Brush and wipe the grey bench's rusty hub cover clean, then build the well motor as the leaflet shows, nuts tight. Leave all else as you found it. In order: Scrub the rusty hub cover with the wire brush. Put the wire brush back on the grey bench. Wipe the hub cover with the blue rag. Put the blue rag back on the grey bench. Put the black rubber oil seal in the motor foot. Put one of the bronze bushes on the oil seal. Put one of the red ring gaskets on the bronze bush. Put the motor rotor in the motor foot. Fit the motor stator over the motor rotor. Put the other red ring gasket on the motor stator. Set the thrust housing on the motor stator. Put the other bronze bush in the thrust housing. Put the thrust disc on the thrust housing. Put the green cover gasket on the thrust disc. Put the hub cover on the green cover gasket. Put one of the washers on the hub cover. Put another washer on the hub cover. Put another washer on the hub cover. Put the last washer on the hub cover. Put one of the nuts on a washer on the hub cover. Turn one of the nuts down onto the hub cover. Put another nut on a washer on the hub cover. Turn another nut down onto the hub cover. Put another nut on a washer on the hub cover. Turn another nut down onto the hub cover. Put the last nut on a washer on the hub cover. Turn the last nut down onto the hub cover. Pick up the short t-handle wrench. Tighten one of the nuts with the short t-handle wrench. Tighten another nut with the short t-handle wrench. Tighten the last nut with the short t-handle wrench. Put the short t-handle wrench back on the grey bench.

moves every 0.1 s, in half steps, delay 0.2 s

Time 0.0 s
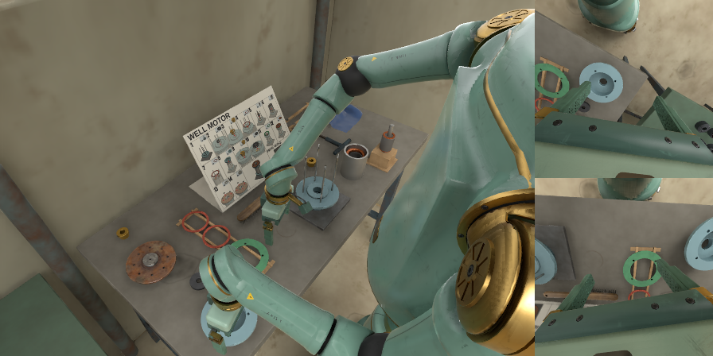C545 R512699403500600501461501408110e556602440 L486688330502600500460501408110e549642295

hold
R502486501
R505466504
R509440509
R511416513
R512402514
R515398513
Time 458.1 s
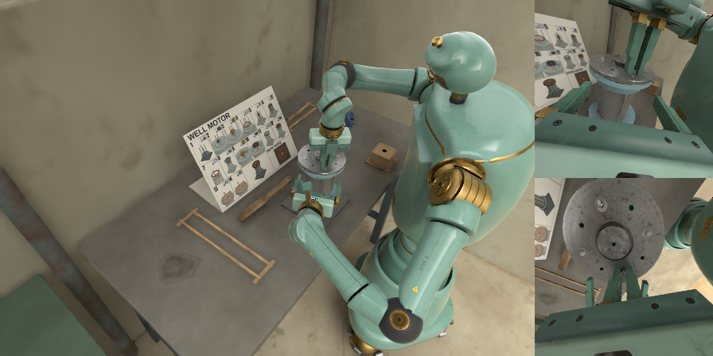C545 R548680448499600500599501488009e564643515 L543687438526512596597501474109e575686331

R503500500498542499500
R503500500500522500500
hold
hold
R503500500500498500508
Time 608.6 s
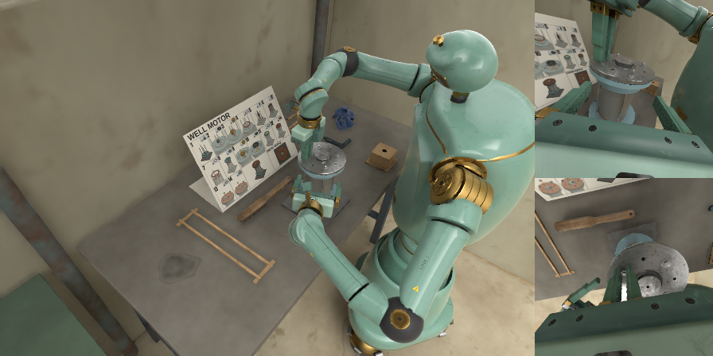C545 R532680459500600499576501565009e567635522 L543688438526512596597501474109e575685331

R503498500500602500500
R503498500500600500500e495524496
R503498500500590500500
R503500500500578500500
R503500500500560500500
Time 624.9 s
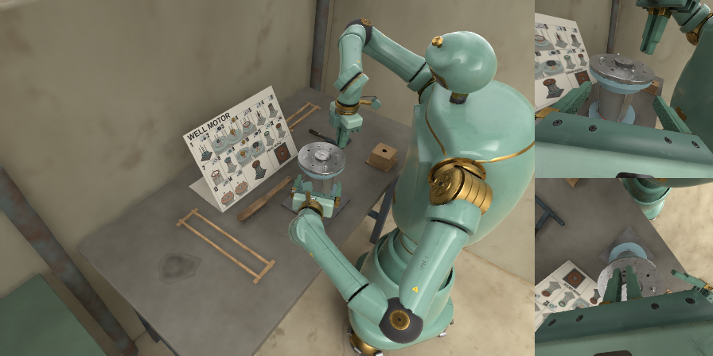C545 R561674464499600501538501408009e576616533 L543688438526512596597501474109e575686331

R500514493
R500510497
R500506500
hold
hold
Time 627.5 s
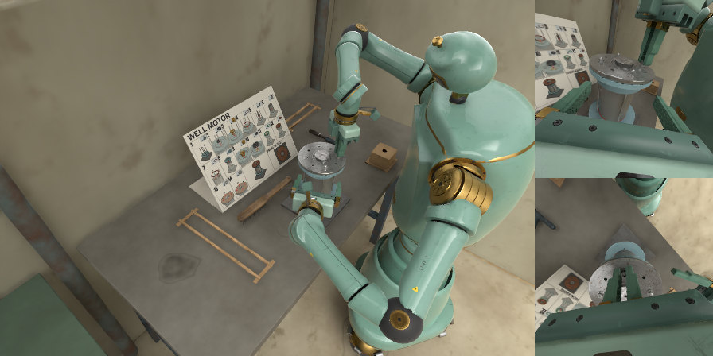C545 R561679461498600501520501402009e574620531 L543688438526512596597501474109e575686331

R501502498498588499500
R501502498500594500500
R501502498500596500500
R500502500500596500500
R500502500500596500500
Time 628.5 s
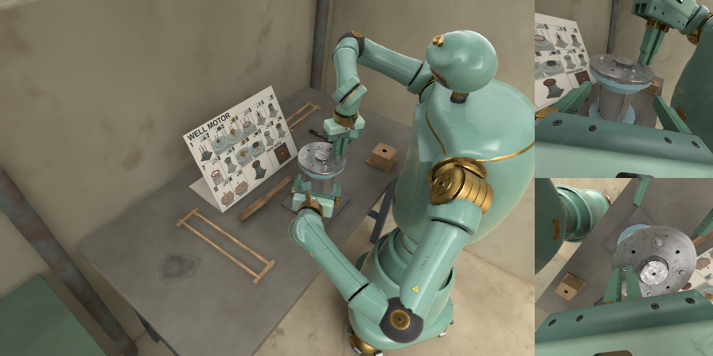C545 R559679458500600501401501483009e572626531 L543688438526512596597501474109e575685331

R502502501501594498500
R500502503500596500500
R500502503500596500500
R500502503500596500500
R503502502500596500500e494526501
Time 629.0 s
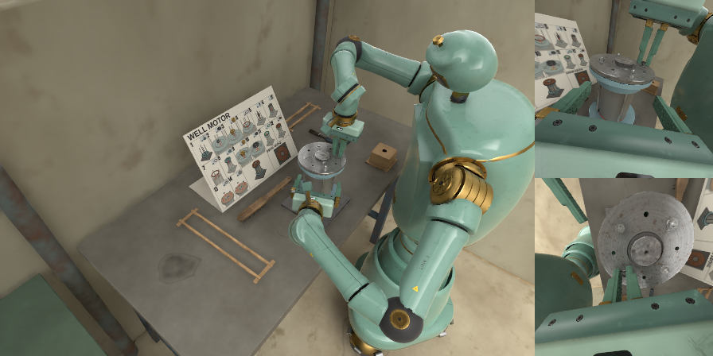C545 R557679459501600500422501563009e571629531 L543688438526512596597501474109e575685331

R503502502500596500500e494528501
R503502502500596500500e494526501
R503502502500596500500
R503502502501594498500
R503502502500596497500
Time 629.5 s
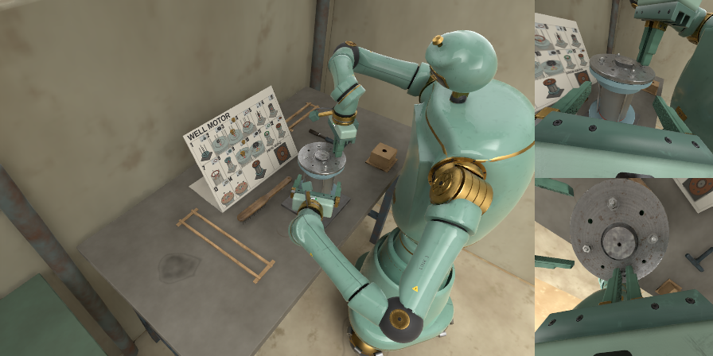C545 R556679460500600499497501600009e569635531 L543688438526512596597501474109e575686331

R503502502498596499500
R503502502500596500500
R503502502500596500500
R503502502500596500500
R504502501500596500500e495532494
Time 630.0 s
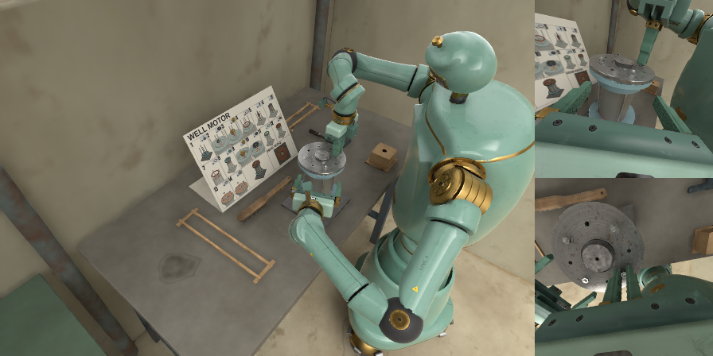C545 R557679462500600499573501568009e569641531 L543687438526512596597501474109e575686331

R504502501500596500500e496534492
R504502501500592500500
R504502501498586499500
R503502500498576499500
R503502500500562500500
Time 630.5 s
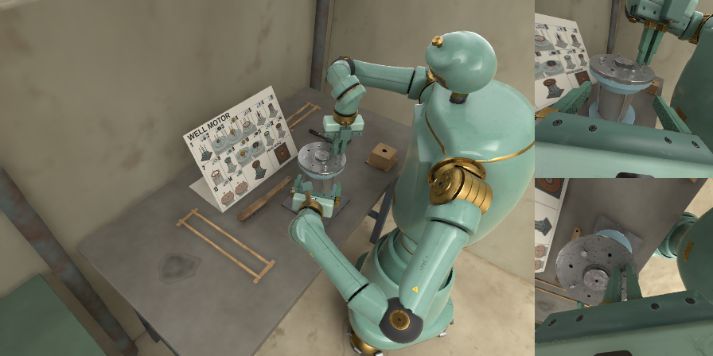C545 R559680463498600500600501491009e568647530 L543687438526512596597501474109e575686331

R503502500500548500500
R503502500500534500500
R503502500500518500500
hold
R502502501500502497500
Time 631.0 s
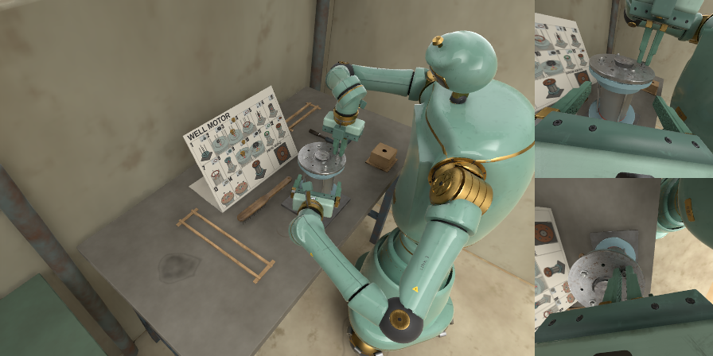C545 R560680463498600500586501449009e568650529 L543688438526512596597501474109e575686331

hold
R502502501500500500500
hold
hold
R502500501
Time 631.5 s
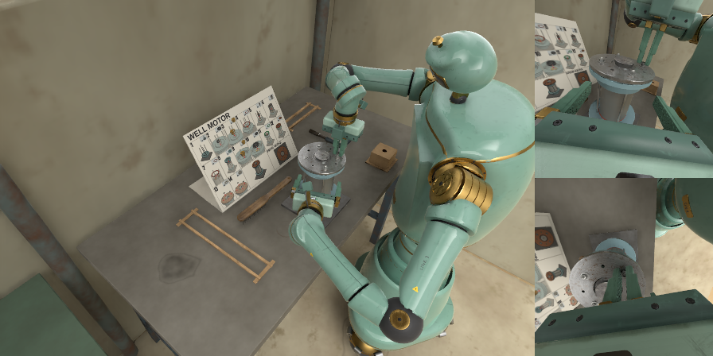C545 R560680463499600500585501448009e568650529 L543687438526512596597501474109e575686331

R502500501500500500514
R502500501500500500508
hold
hold
R501498498500498500500
R501498498500482500500
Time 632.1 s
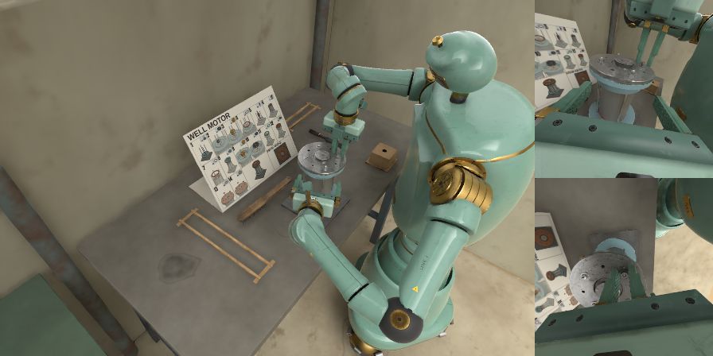C545 R560680463499600500585501448017e568650529 L543687438526512596597501474109e575686331

R500498497500460500500
R498500499500434500500
R500500500500412500500
R500500500500398500500e501476506
R501498498500390500500e502474504
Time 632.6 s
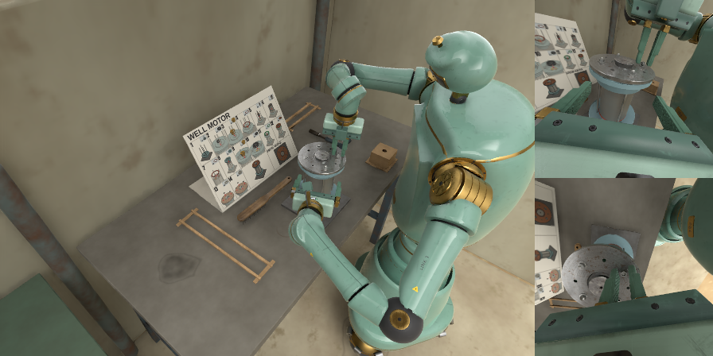C545 R559680462499600499599501489017e568647530 L543688438526512596597501474109e575686331

R500498497500386500500e504472505
R501498498500384500500e504470505
R503500500500384500500
R500498500500384500500
R500498500500384500500
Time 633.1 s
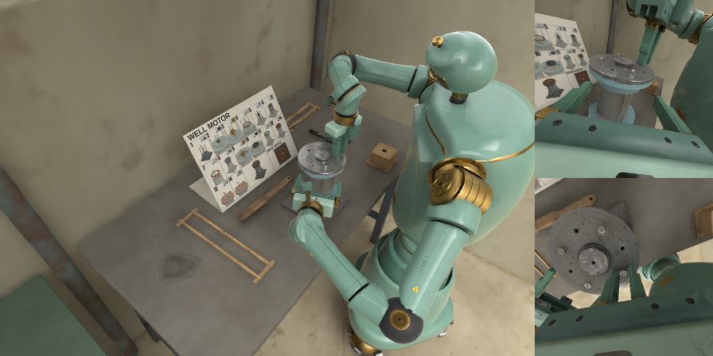C545 R558680461500600499561500579017e569639531 L543688438526512596597501474109e575686331

R502498501498386499500
R502498501498384499500
R500498500500384500500
R500500500500384500500
R500500500498384499500e504486501
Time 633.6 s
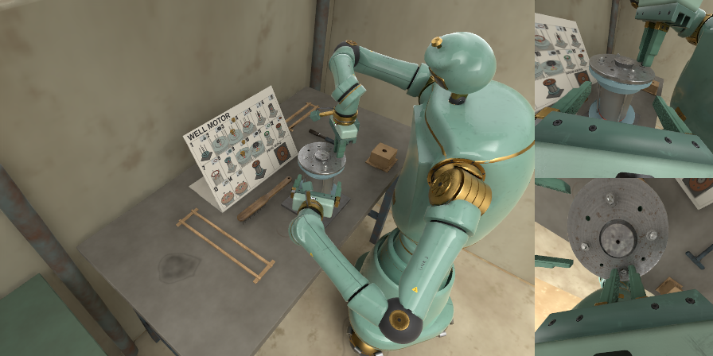C545 R558680460502600500462501592017e570631532 L543688438526512596597501474109e575686331

R500500500498384499500
R500500500499384502500
R503498500499384502500
R503498500500384500500
R502500501500384500500
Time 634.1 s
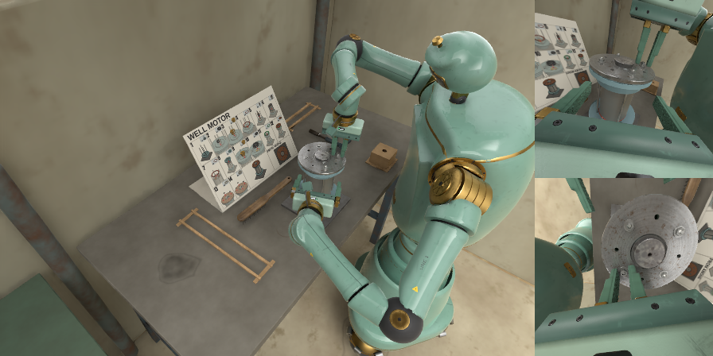C545 R559680459501600501401501513017e572626532 L543688438526512596597501474109e575686331

R500498500500384500500
R502498501501386498500
R500498500500386500500
R500500500498392499500e502496501
R502500501500402500500
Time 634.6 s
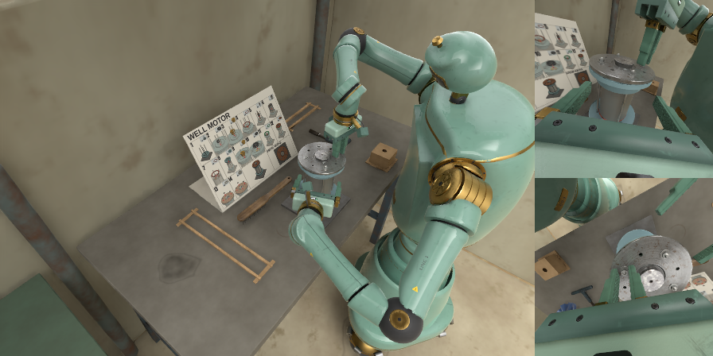C545 R560680460500600502439501421017e573621531 L543687438526512596597501474109e575686331

R503500500500422500500
R503500500500444500496
R500498500500470500500
hold
R500500500500500500496
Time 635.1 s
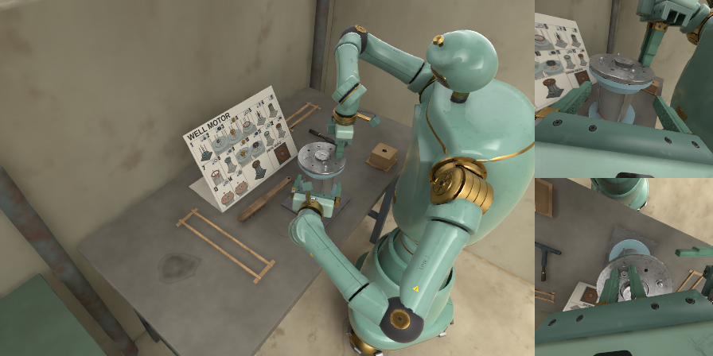C545 R561680461499600501497501400013e574620531 L543688438526512596597501474109e575685331

hold
R502500501500500500497
hold
hold
R502500501500504500500
R502500501500516500500
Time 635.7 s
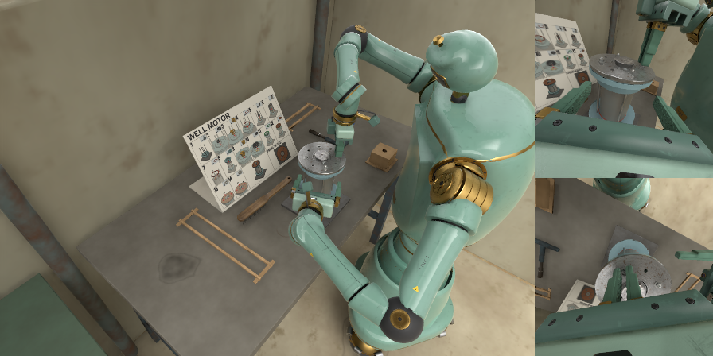C545 R560680461499600501497501400009e574620531 L543688438526512596597501474109e575685331

R502500501500530500500
R502500501500550500500
R502502501500568500500
R502502501500584500500
R502502501500596500500
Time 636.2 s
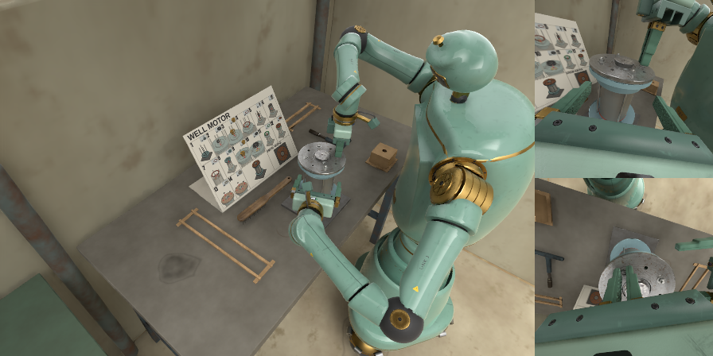C545 R560680460499600501470501405009e573621531 L543688438526512596597501474109e575685331

R502502501501602498500
R502502501501602498500
R502502501500602500500e493522502
R502502501500604500500
R502500501500604500500
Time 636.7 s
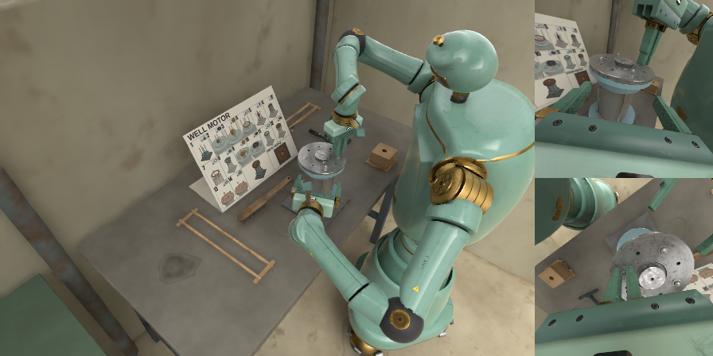C545 R560680459501600501408501461009e572624532 L543688438526512596597501474109e575686331

R502500501500602500500
R502500501500602500500
R502500501500602500500
R502500501500602500500
R502500501500602500500e494524498
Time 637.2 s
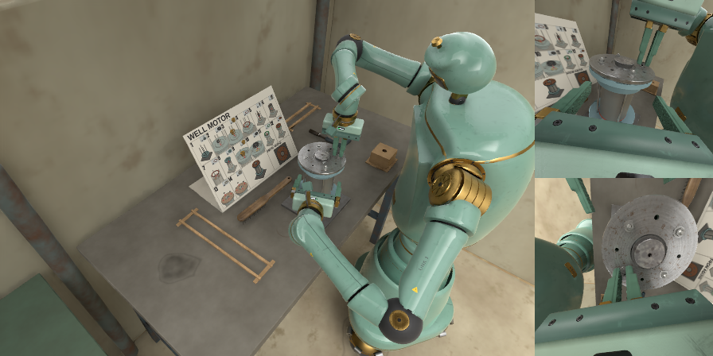C545 R558680459502600500413501550009e571629532 L543687438526512596597501474109e575686331

R504500501501602498500e492526497
R504500501501602498500e494524495
R504500501500602500500
R503500500502602501500
R503502500501602498500
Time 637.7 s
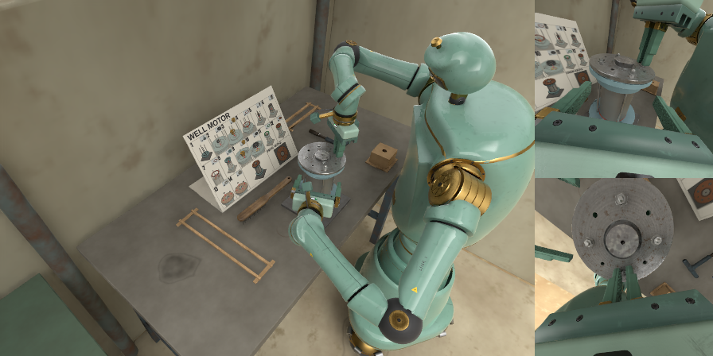C545 R557680460501600499488501599009e570635532 L542687438526512596597501474109e575686331

R503502500501602498500
R503502500500604500500
R503502500500602500500
R503502500500600500500e495534494
R503502500500602500500
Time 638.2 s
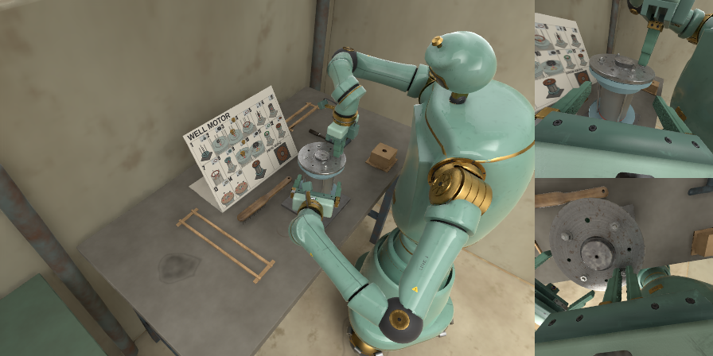C545 R558680462500600499572501569009e569640531 L543688438526512596597501474109e575686331

R503502500498602499500
R503502500498600499500
R503502500500590500500
R503502500500578500500
R503500500498560499500
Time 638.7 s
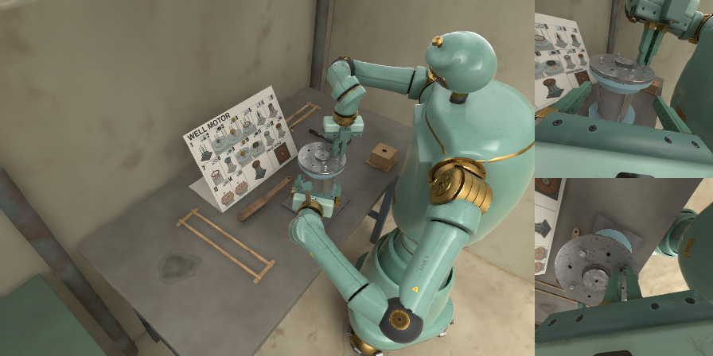C545 R559680462499600499599501486009e568647529 L543688438526512596597501474109e575686331

R503500500498542499500
R502500501500524500500
hold
hold
hold
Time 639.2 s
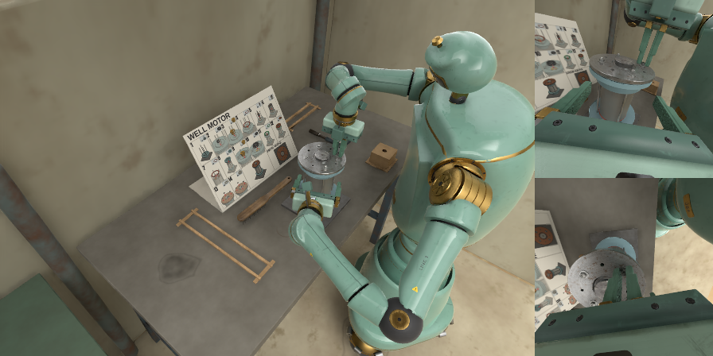C545 R560680462498600500585501447009e567650528 L543688438526512596597501474109e575686331

R502500501501498498508
hold
R501500498500500500500
hold
R500500500500490500500
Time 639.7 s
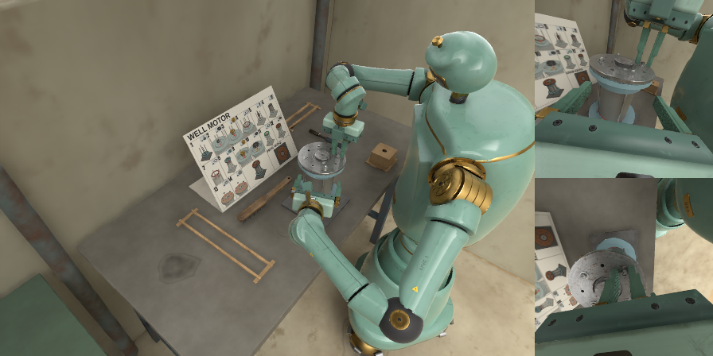C545 R560680462499600500585501448017e567650528 L543688438526512596597501474109e575686331

R502498501500470500500
R502498501500446500500
R501498498500424500500
R500498500500406500500e502482507
R500500500498394499500
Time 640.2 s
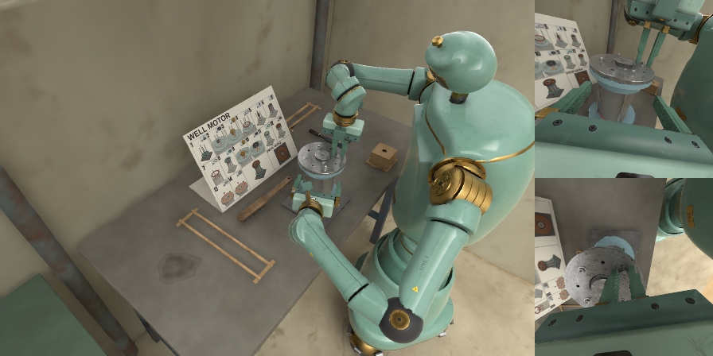C545 R559680462499600500596501473017e568647529 L543687438526512596597501474109e575686331

R502500501498386499500
R502498501500384500500
R502498501500384500500
R501498498500384500500
R501498498498384499500
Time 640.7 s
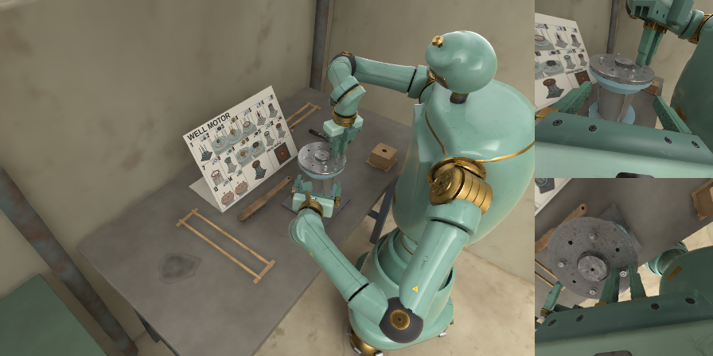C545 R558680462500600499576500565017e569639531 L543688438526512596597501474109e575686331

R500498500498384499500
R502498501499384502500e505480506
R502500501499384502500
R502500501500384500500
R500498500500386500500
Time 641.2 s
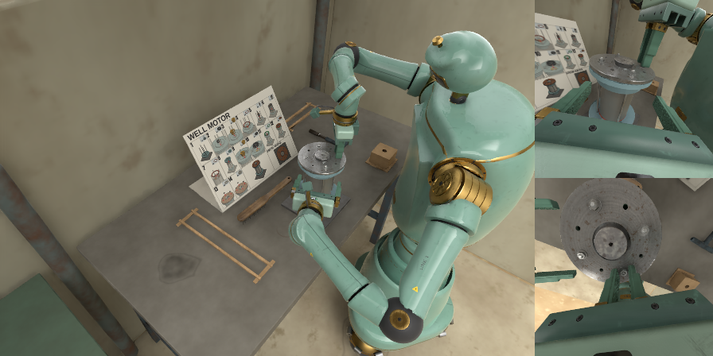C545 R558680460501600500481501598017e570633532 L543688438526512596597501474109e575686331

R501498498498386499500
R500498500498384499500
R500500500500382500500
R500498500500384500500
R503498500500384500500e503490500
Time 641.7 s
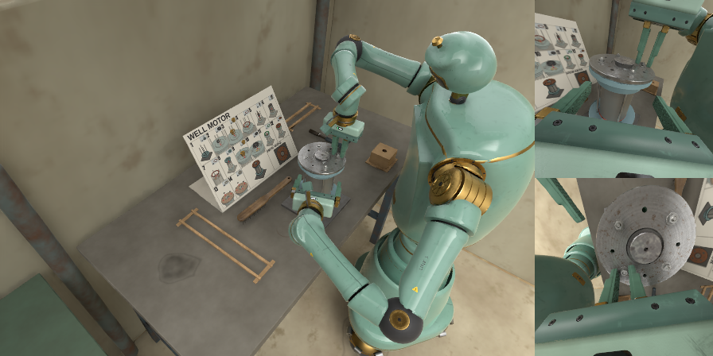C545 R558680459502600501406501534017e572626532 L543687438526512596597501474109e575686331

R502498501500384500500e504488501
R502500501500384500500e504488501
R501498498500384500500
R501500498498388499500
R500500500500396500500
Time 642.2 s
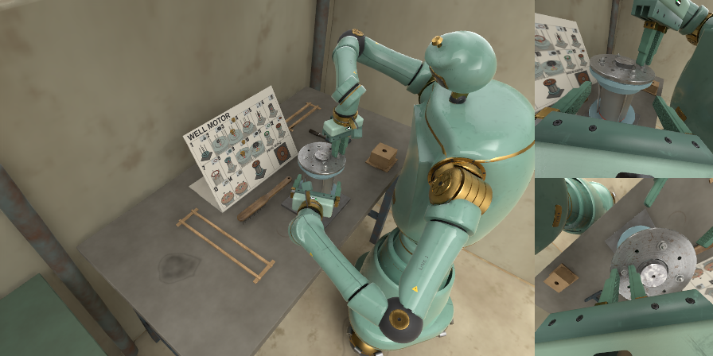C545 R560680460500600502424501435017e573623531 L543687438526512596597501474109e575685331

R500500503500412500500
R502498501500432500500
R501498498500458500496
R500500500500480500500
R500500500500496500496
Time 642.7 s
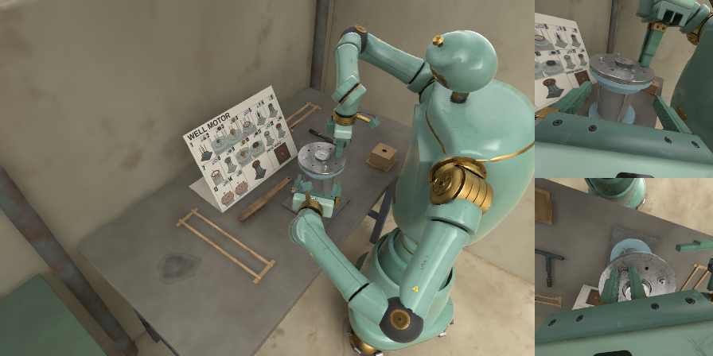C545 R561680461499600501493501400017e574620531 L543687438526512596597501474109e575685331

R502500501
R502500501500500500497
hold
R502500501500508500500
R502500501500524500500
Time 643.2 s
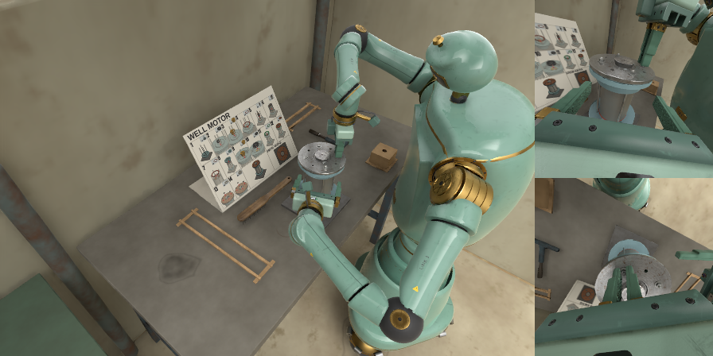C545 R560680461499600501498501400009e574620531 L543688438526512596597501474109e575685331

R502500501501542498500
R502500501501560498500
R502500501500576500500
R502500501502590501500
R502500501502598501500
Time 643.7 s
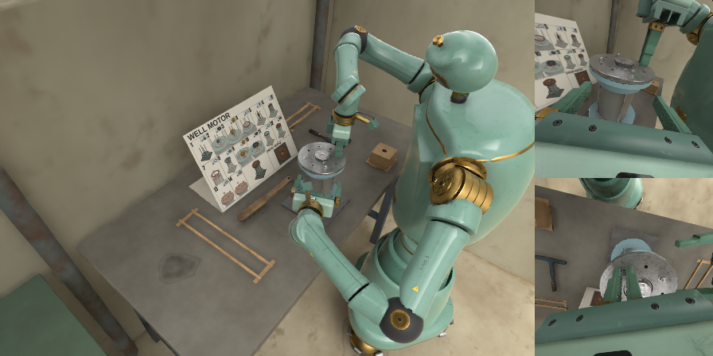C545 R560680460500600501463501407009e573621531 L543688438526512596597501474109e575685331

R502500501500602500500e493522502
R502500501500602500500e493522502
R502500501500602500500
R503500502500604500500
R503500502500604500500
